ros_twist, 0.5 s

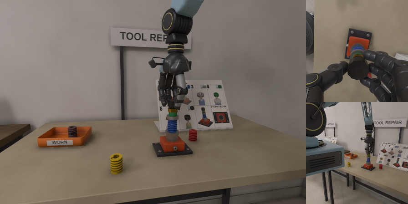R 690 358 1019, 0 0 -100, 90 43 0, 38, tips 0 -29 176, 30 20 176, 0 32 178, -30 18 176. Camera 90 371 1124, 98 11 -18, 11 -99 1

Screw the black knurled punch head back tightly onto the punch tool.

twist: {linear: {x: -0.001, y: 0.000, z: 0.002}, angular: {x: -0.01, y: -0.01, z: -1.96}}
gripper: {position: 0.023}
thumb: {thumb_x: 0.000, thumb_y: 0.000, thumb_z: 0.000}
index: {index_x: 0.000, index_y: 0.000, index_z: 0.000}
middle: {middle_x: 0.000, middle_y: 0.000, middle_z: 0.000}
ring: {ring_x: 0.000, ring_y: 0.000, ring_z: 0.000}
